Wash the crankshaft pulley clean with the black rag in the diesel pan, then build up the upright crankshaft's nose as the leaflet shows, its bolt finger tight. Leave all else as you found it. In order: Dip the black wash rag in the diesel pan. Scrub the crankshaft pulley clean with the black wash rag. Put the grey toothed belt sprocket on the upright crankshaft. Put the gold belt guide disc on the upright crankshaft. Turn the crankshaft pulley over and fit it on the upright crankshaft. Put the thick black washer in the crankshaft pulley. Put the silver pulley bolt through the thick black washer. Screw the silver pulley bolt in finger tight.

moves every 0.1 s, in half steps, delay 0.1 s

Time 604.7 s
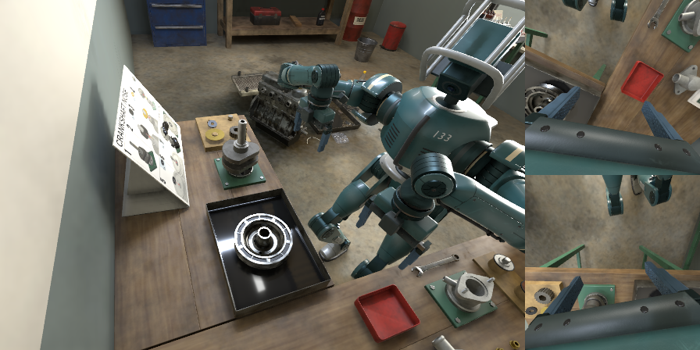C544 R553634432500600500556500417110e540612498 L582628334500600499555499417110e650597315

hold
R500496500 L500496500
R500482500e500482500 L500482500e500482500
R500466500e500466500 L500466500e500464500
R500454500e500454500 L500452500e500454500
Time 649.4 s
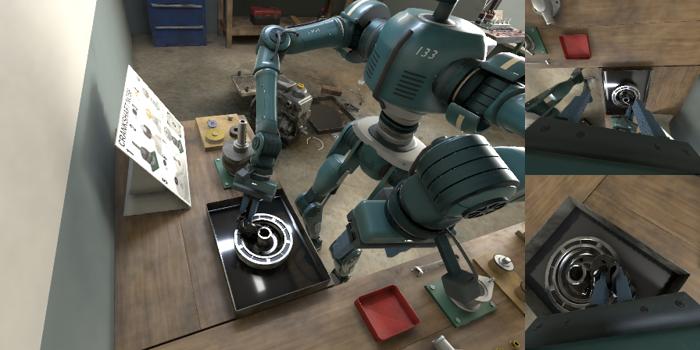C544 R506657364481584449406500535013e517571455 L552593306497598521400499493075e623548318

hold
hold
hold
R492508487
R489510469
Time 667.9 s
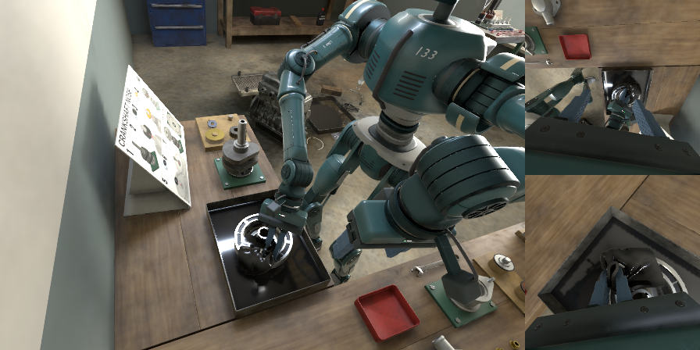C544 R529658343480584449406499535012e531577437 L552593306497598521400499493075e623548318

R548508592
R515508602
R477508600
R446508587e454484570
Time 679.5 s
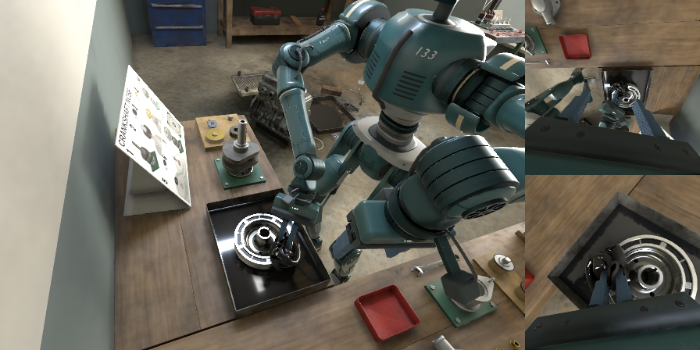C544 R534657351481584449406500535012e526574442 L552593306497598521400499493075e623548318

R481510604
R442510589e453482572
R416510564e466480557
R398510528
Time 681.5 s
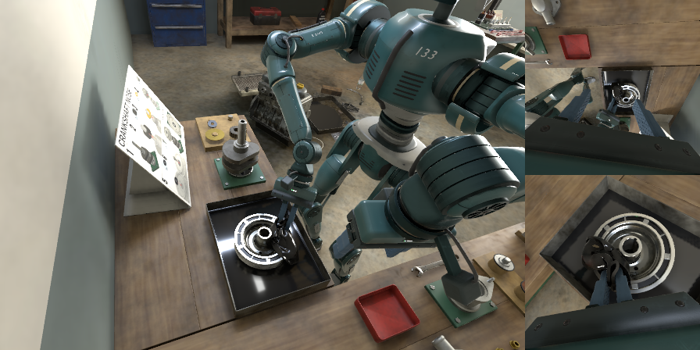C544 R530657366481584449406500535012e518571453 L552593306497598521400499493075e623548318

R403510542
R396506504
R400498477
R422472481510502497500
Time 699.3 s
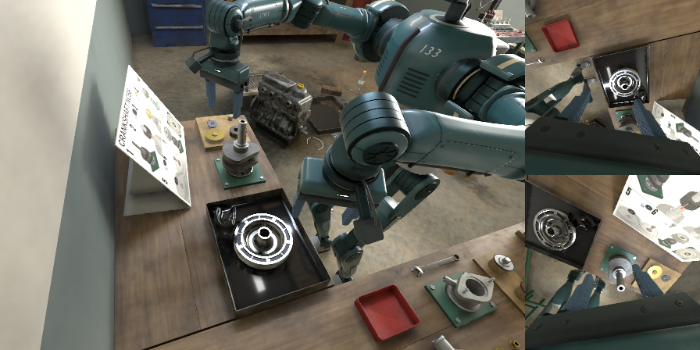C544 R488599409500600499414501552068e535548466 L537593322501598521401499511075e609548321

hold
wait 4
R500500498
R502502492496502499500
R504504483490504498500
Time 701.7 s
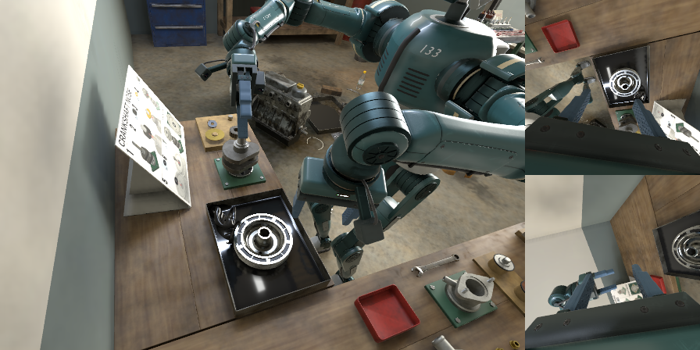C544 R501573360506534406512593534068e529551480 L537593322501598521401499511075e609548321

R456452503460558420500
R448470518465556417500
R445488532468558414500
R443498546467560409500
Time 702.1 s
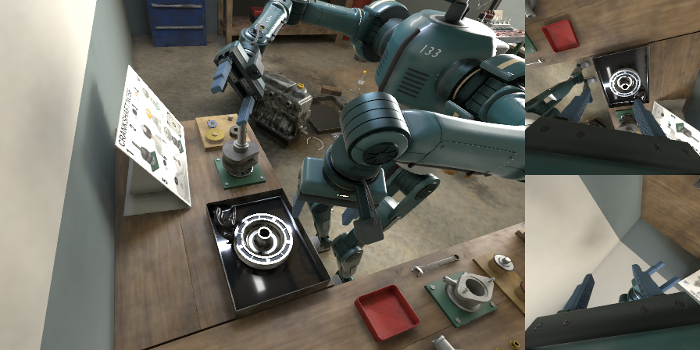C544 R491564362477512403570570492068e528552487 L537593322501598521401499511075e609548321

R446500559466560405500e495510538
R453502573465558399500e494510540
R458512586469558402500e496510549
R456530602480558413500e497512547
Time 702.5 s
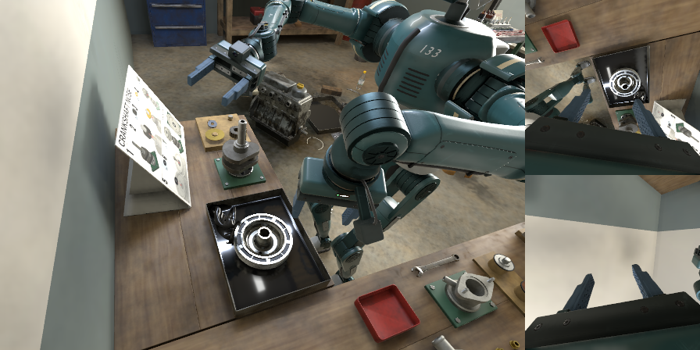C544 R480565376446518418584501446068e527554496 L537593322501598521401499511075e609548321

R451550614497556427500e499514545
R455562623510550436500e500518543
R469570624518542443500e502518544
R483572628530532448500e504512542
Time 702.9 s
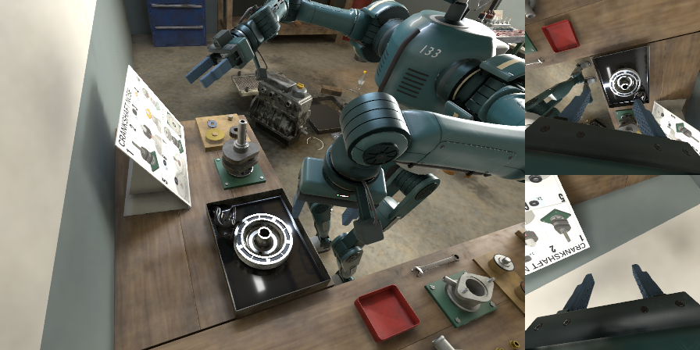C544 R470576401436550442546465418068e527558506 L537593322501598521401499511075e609548321

R492572630541522452500
R499566636547512458500
R507554630549502461500
R515544623545496460500e508482527
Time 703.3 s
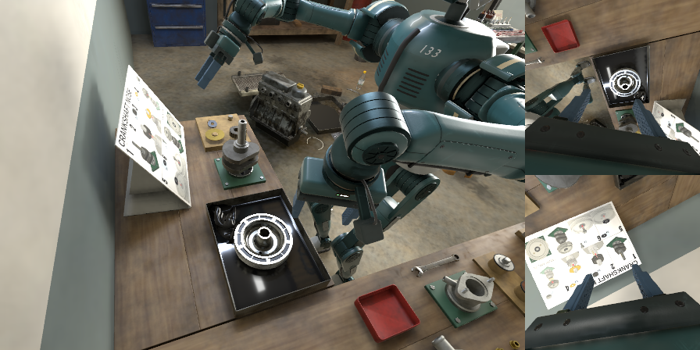C544 R470590429452582471523480405068e528557513 L537593322501598521401499511075e609548321

R524530609538492462500e507482522
R528518596530490464500e507484520
R531512582523490465500e506488516
R528504569518490469500e505488514
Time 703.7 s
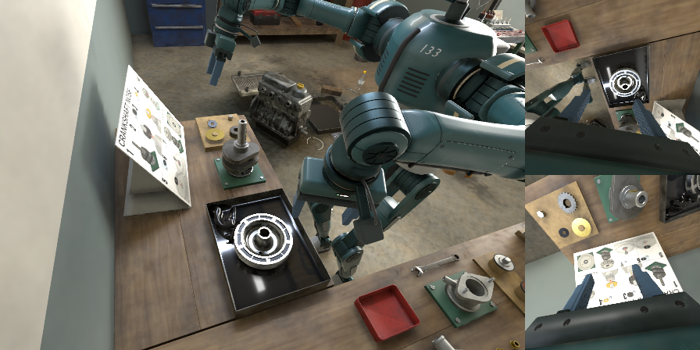C544 R475596451478597491526497403068e529554518 L537593322501598521401499511075e609548321

R526500554513488474500e502492509
R522496543510490478500e502494507
R517498531506494483500e503494505
R510498519504496491500
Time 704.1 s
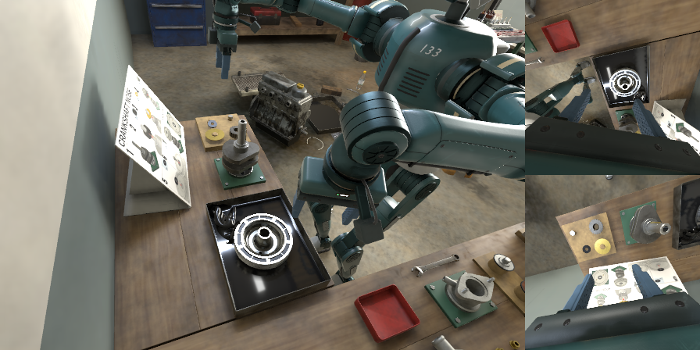C544 R481596462497600499532500405068e530553520 L537593322501598521401499511075e609548321

R506500510503498495500
hold
hold
R501514502500494500500
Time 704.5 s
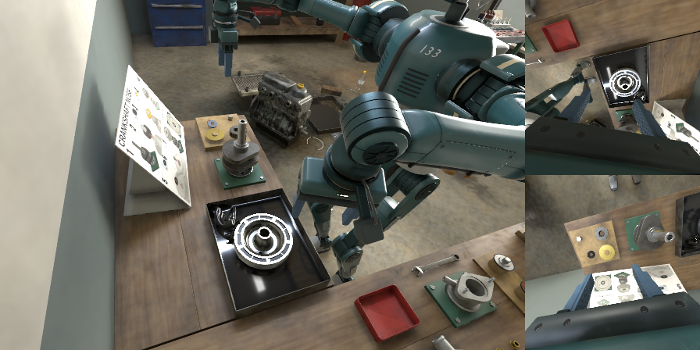C544 R482596464501600501533500406068e530553520 L537593322501598521401499511075e609548321

R506530508500488500500
R511556515500478500500
R516578518500470500500
R519592521498464500500
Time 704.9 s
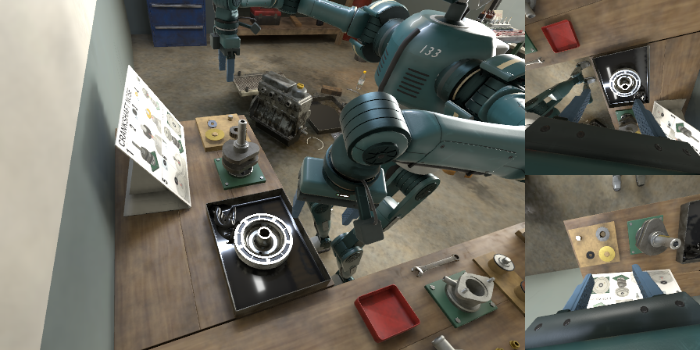C544 R483605466501600501545500411068e531558525 L537593322501598521401499511075e609548321

R519596521498462500500e512534534
R521598522500462500500
R521596522500462502500
R522598526500462502500
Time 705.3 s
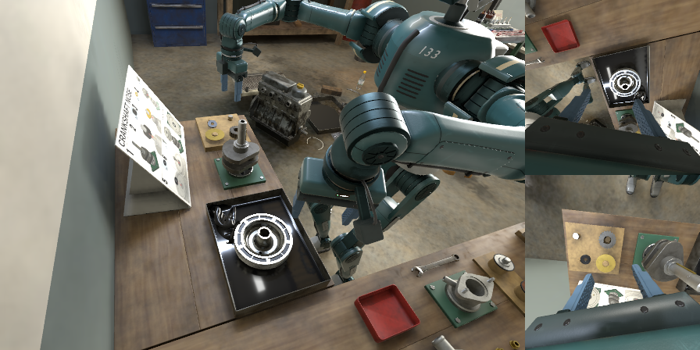C544 R488626470500600501568500427068e533566531 L537593322501598521401499511075e609549321

R524594527500464500500
R523592524500464500500
R518584519500466500500e510528511
R513560514500476500500e507518506
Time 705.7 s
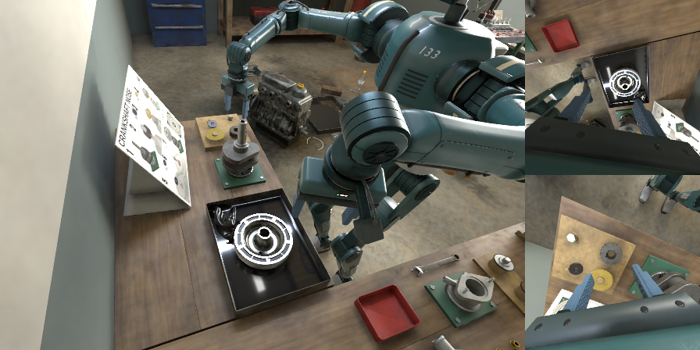C544 R493646475500600500585500448068e536574535 L537593322501598521401499511075e609548321

R508532510500486500500e503508503
R504516507500494500500e503504505
R503508505500498500500e501504502
R501504502500498500500e501500502
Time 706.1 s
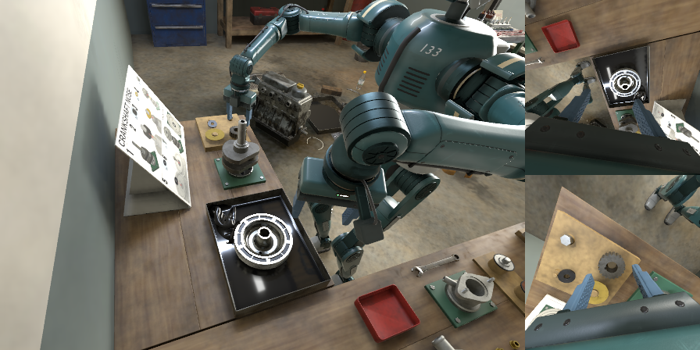C544 R495653477500600500590500456068e536575536 L537593322501598521401499511075e609548321

R500502502
hold
hold
hold
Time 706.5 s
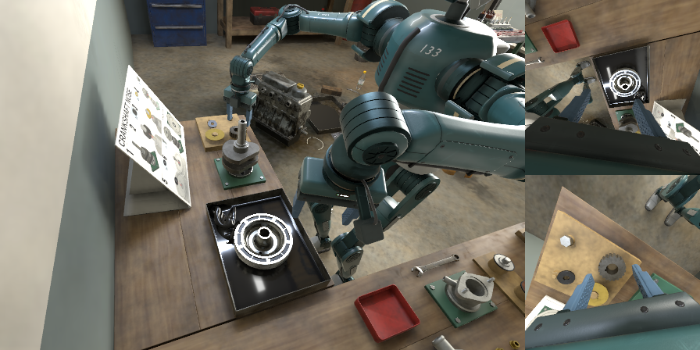C544 R495654478500600500590500457068e536575536 L537593322501598521401499511075e609548321

R497512497
R491526494
R491542494
R495548495
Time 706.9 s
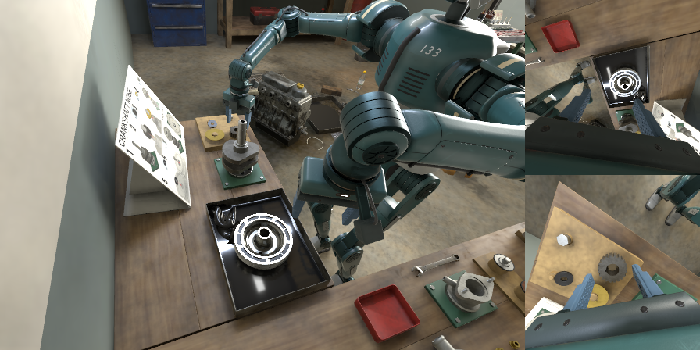C544 R493659477500600501590500457068e536577534 L537593322501598521401499511075e609548321

R499544498
R500532498500500502460
R500520500500500500460
R500506500500500500460
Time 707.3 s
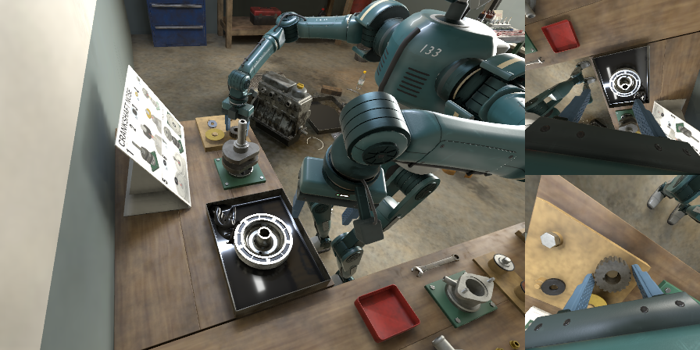C544 R493666476500600501590500457058e535581531 L537593322501598521401499511075e609548321

R500500500500500500460
R500500500500500500490
R500500500500500500490
R500500500500500502490
hold
R500500500500500500500
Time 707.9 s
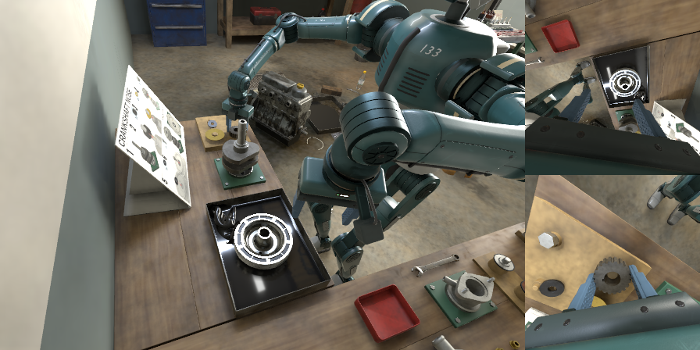C544 R493666476500600500590500457057e535581532 L537593322501598521401499511075e609548321

hold
hold
hold
R500482500
R500462500500502500500
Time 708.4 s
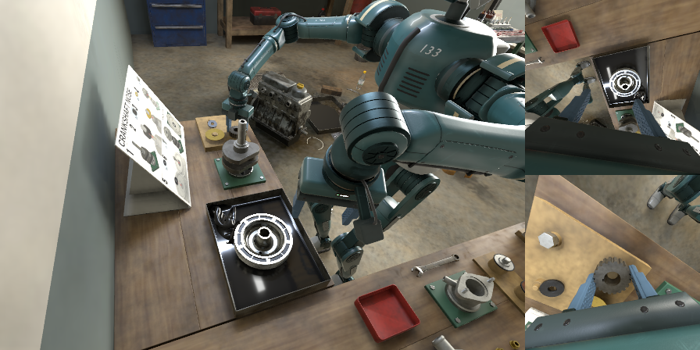C544 R493666476500600501590500457057e535581532 L537593322501598521401499511075e609548321

R499430498500514500500e501466515
R498406493500528500500e501460515
R497400489500550500500e500460510
R497404487500568500500e497464503
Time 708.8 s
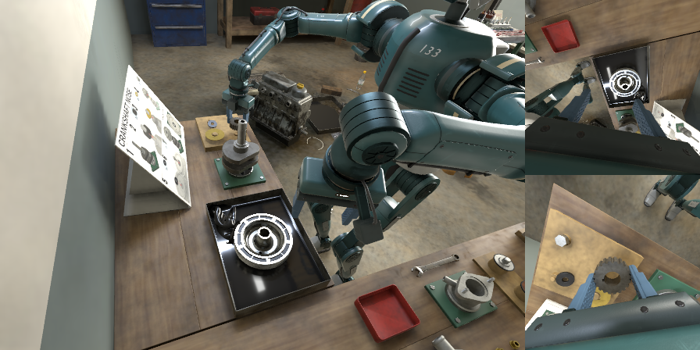C544 R493650475500600500583500444057e535573535 L537593322501598521401499511075e609548321

R498410483500574500500e496466499
R498412483500576500500e498468500
R499416481498576500500e494468492
R499424479500574500500
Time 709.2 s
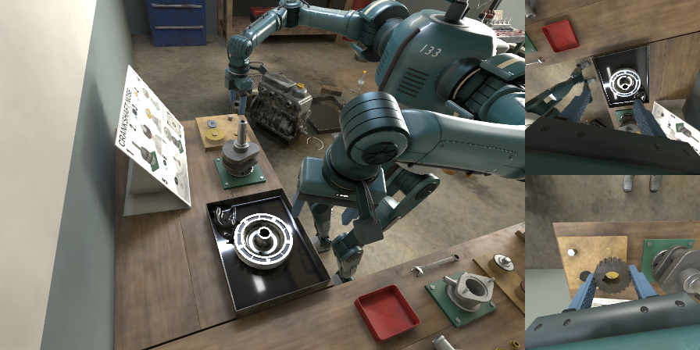C544 R492631472500600500541500409057e535566534 L537593322501598521401499511075e609548321

R501436469500576500500
R502446459500576500500
R503458453500576500500
R505468448498576500500e485480461
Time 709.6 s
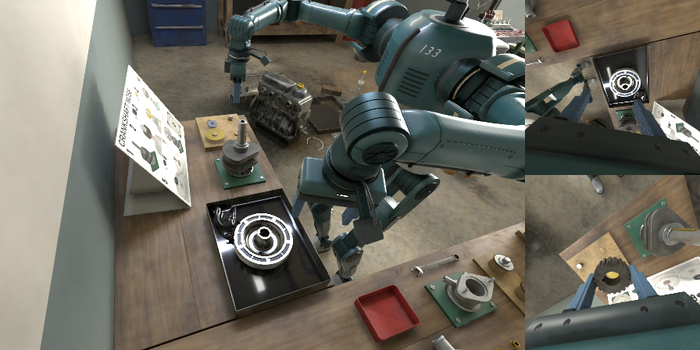C544 R493618466500600500486500401057e532562528 L537593322501598521401499511075e609548321

R509480440498576500500
R508490434500578500500
R510496428500576500500
R509502430500574500500
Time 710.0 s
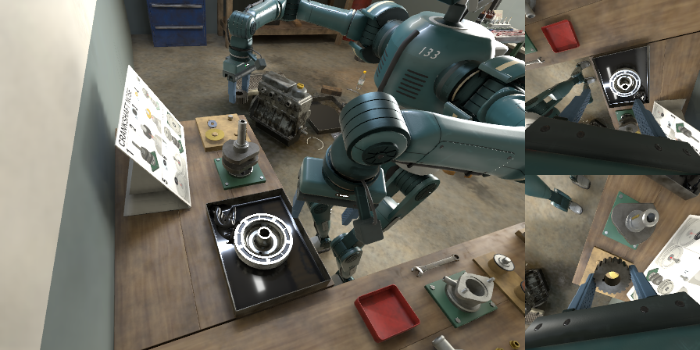C544 R495615453500600500435500424057e529560518 L537593322501598521401499511075e609549321

R507502446500556500500
R506500467500536500500
R503498480498522501500
R501498488498512501500
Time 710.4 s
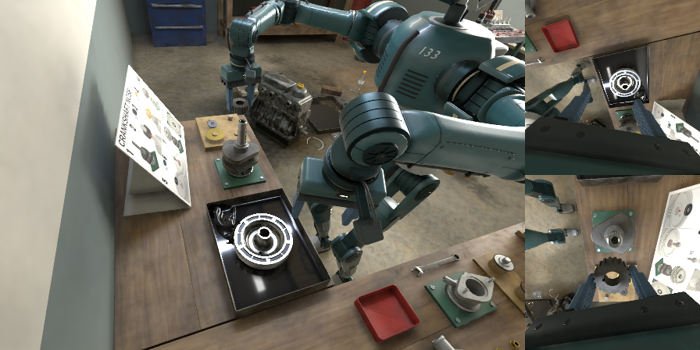C544 R497616443500600500412500453057e527561510 L537593322501598521401499511075e609549321

R501498494500506500500
R501498496500504500500
hold
hold
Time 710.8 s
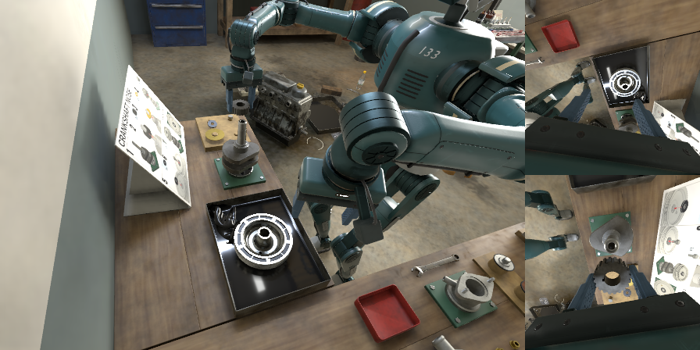C544 R497616441500600499409500457057e527561510 L537593322501598521401499511075e609549321

hold
R502498490
R505498479
R510500461500502500500
R514500452
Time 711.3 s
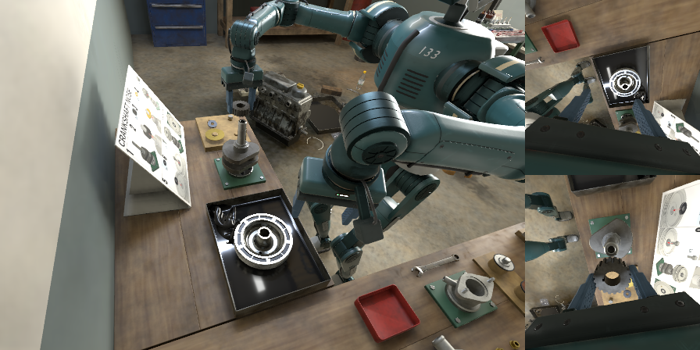C544 R497616438500600499409500458057e526561506 L537593322501598521401499511075e609549321

R513502458500502500500
R507502471
R503500486
hold
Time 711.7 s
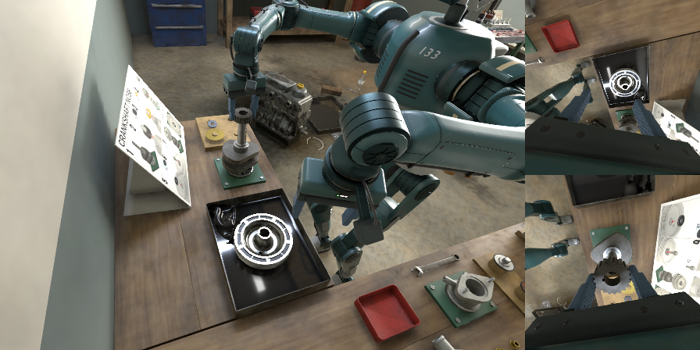C544 R499616430500600499409500459057e526561500 L537593322501598521401499511075e609549321

hold
R500502500
R500506500
R500512500
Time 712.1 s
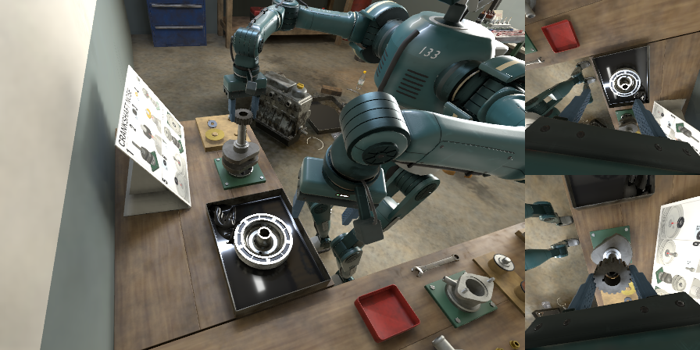C544 R499617430500600499409500459057e526562500 L537593322501598521401499511075e609549321

R500514500
R500512502
R498514501
R500516502
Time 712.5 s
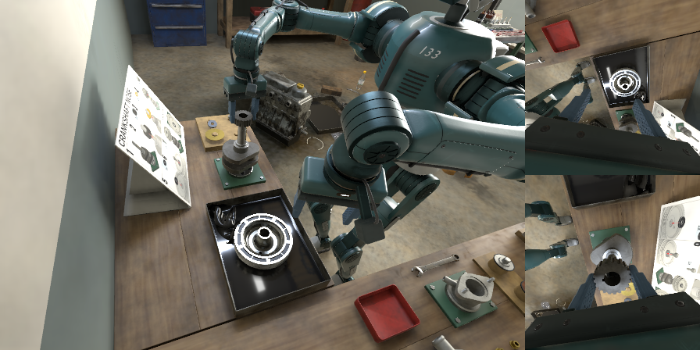C544 R499618430500600499409499459057e526562500 L537593322501598521401499511075e609549321

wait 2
R498508501
R498502501
R498494501
R500486500
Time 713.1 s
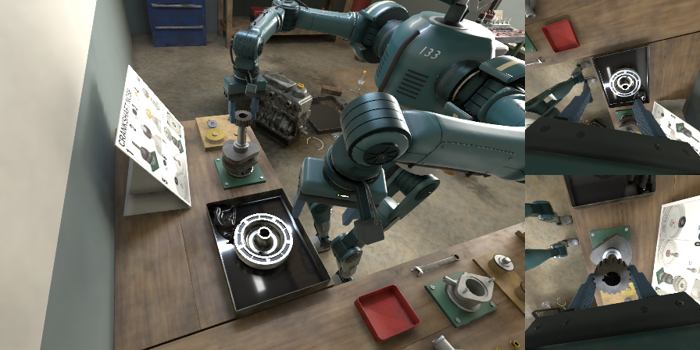C544 R499618430500600499409500459057e526563500 L537593322501598521401499511075e609549321

R502486500
hold
hold
hold
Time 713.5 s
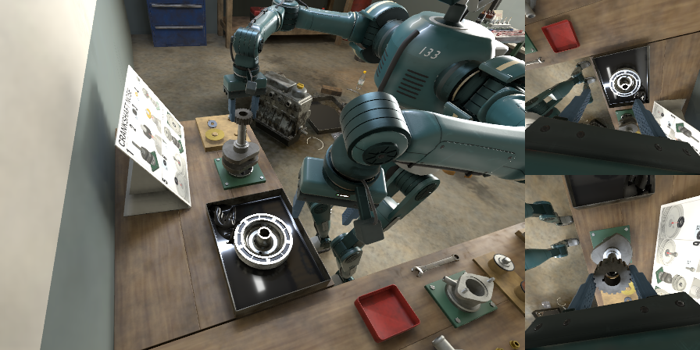C544 R499617430500600499409500459057e526562500 L537593322501598521401499511075e609549321

R500500500
R500502500
R500504500
R500504500
hold
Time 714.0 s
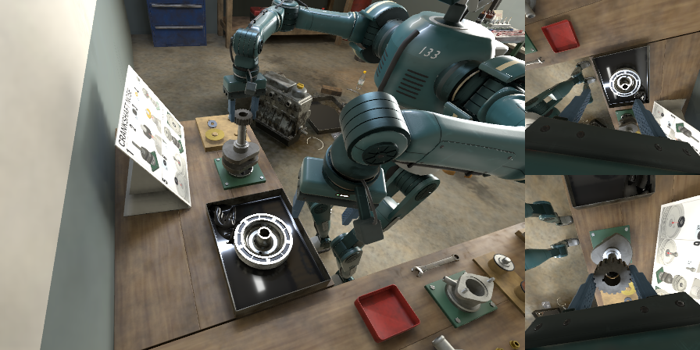C544 R499617430500600499409500459057e526562500 L537593322501598521401499511075e609549321

hold
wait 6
R500502500
R500504500
R500506502
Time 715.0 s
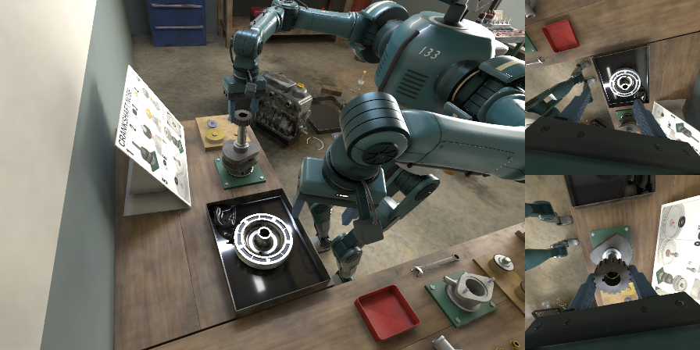C544 R499618430500600499409500459057e526563500 L537593322501598521401499511075e609549321

R500506502
R500508500
R500504500
hold
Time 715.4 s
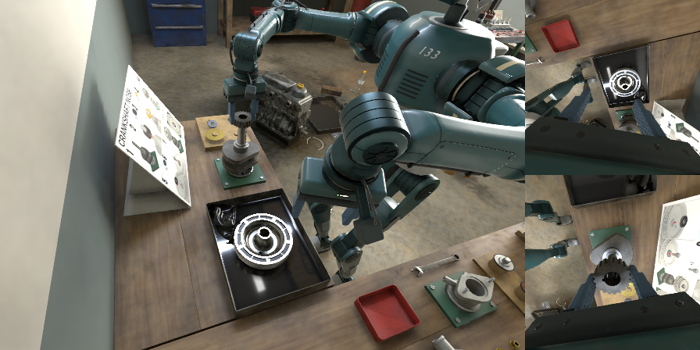C544 R499620430500600499409500459057e526564500 L537593322501598521401499511075e609549321

hold
R498506500e499496496
R498514500
R498522500
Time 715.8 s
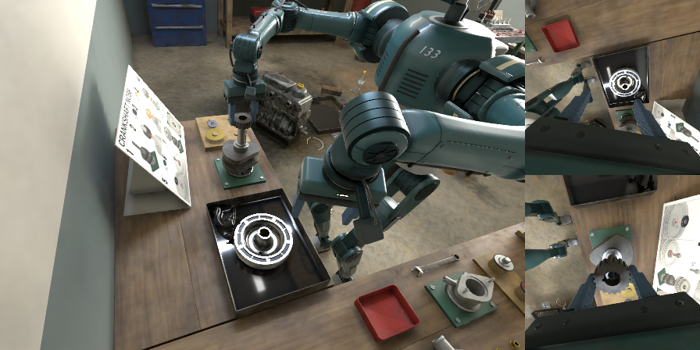C544 R499621430500600499409500459057e526563500 L537592322501598521401499511075e609548321

R500526500
R500522500
R498516500
R498518501
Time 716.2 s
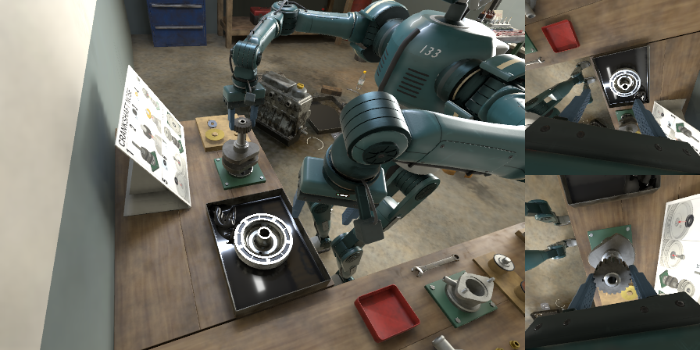C544 R499625430500600499409500459057e526565500 L537592322501598521401499511075e609548321

hold
R498506500
hold
hold
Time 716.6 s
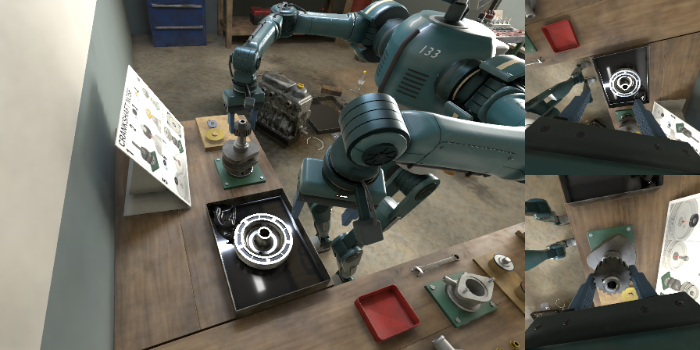C544 R499627431500600499409500459057e526567500 L537593322501598521401499511075e609548321

R498504500
R498516500
R500526500
R500530500
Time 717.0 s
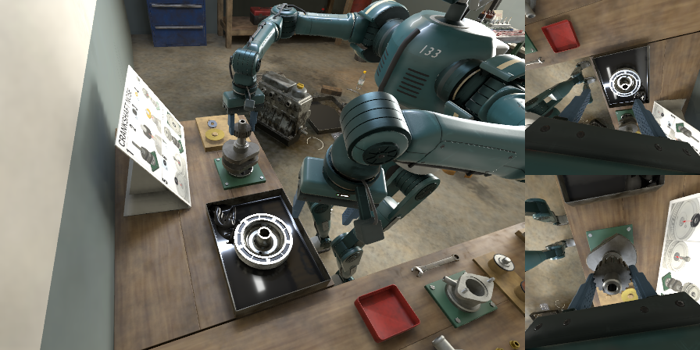C544 R499630430500600499409500459057e526568500 L537593322501598521401499511075e609548321

R500532500
R500530500
R500526500
R500520500
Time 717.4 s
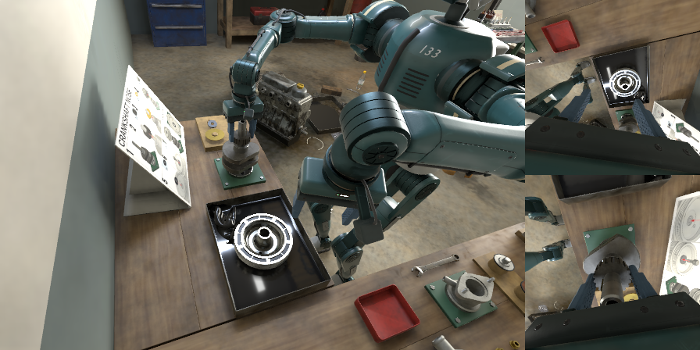C544 R499637431500600499409500459057e526572499 L537593322501598521401499511075e609548321

R500510500
hold
hold
R500506500500500500514
R500506500500500500511
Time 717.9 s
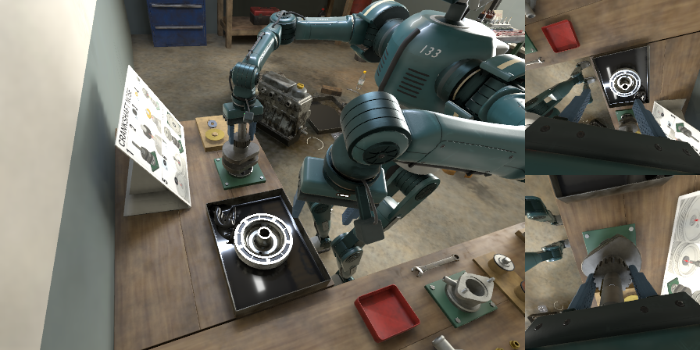C544 R499638430500600499409500459057e526572499 L537593322501598521401499511075e609548321

R500506500
hold
R502498500
R500486500e498484500
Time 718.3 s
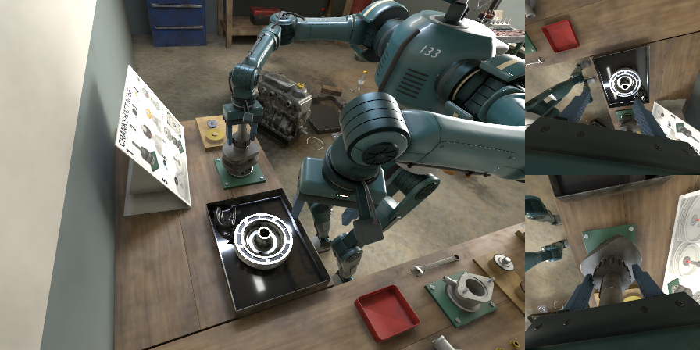C544 R499639430500600499409500459068e526573499 L537593322501598521401499511075e609548321

R500466502
R500436500
R498412500
R497402505
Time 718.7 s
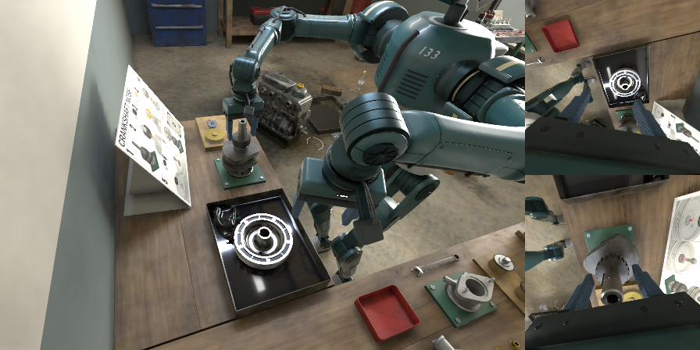C544 R499629430500600499409499459068e526566500 L537593322501598521401499511075e609549321

R491408518500500500520
R476444546
R459480572e506486551
R452504587
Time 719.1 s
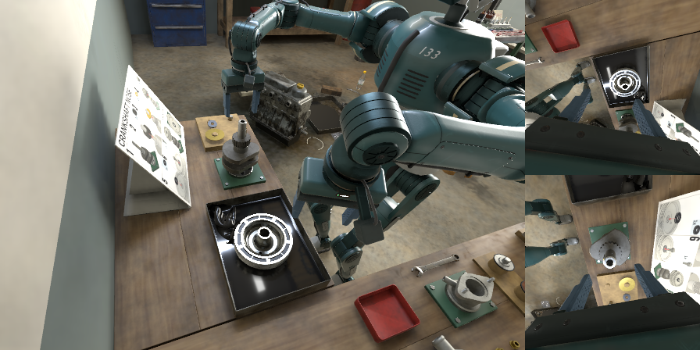C544 R496614437500600499409499459085e527560507 L537593322501598521401499511075e609549321

R451514591
R452526587
R453538581
R457558572
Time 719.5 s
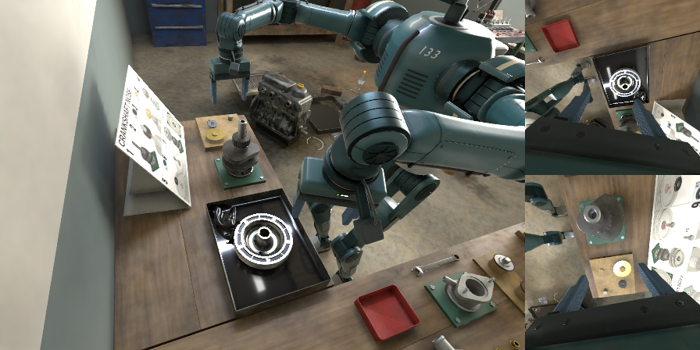C544 R485617456500600499409499459088e529563518 L537593322501598521401499511075e609549321

R463576559
R470590540e500532502
R477596527
R483596520
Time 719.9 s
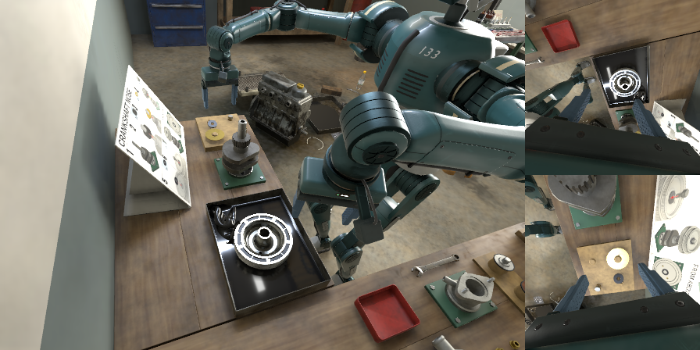C544 R477634467500600499409500459088e529571520 L537593322501598521401499511075e609549321

R485590517
R489564512
R494536507
R497518503
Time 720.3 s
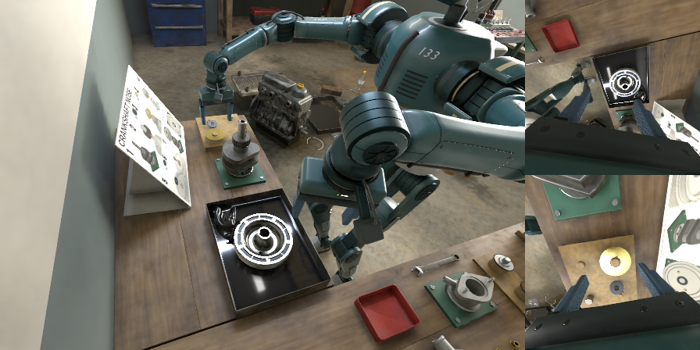C544 R475651471500600499409500459088e529578518 L537593322501598521401499511075e609549321

R500510502
R500506502
hold
hold
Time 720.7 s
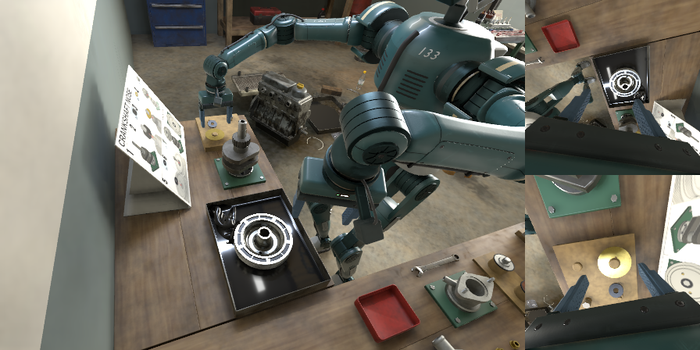C544 R474653471500600499409500459088e529579518 L537593322501598521401499511075e609549321

hold
R500514500
R499528498
R497542497
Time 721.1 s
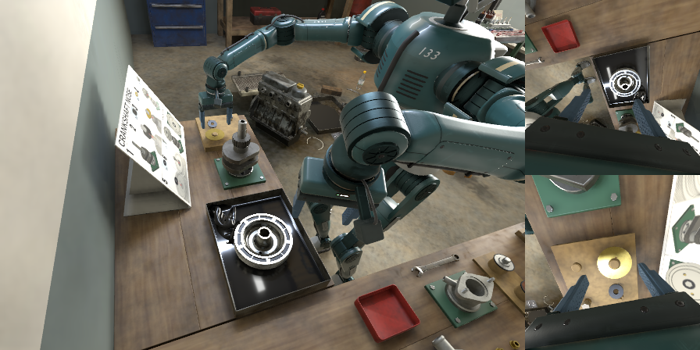C544 R474656471500600499409500459088e529580517 L537593322501598521401499511075e609549322

R494546499
R495544497e499516477
R495532497500500500460
R499518498500500500460
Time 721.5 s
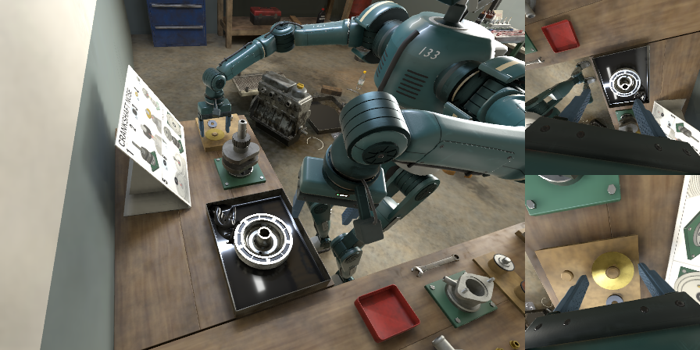C544 R473665470500600499409500459084e529584512 L537593322501598521401499511075e609549321

R500506502500500500460
R500500502500500500460
R500500500500500500490
R500500500500500500490
R500500500500500500490
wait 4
R500486500
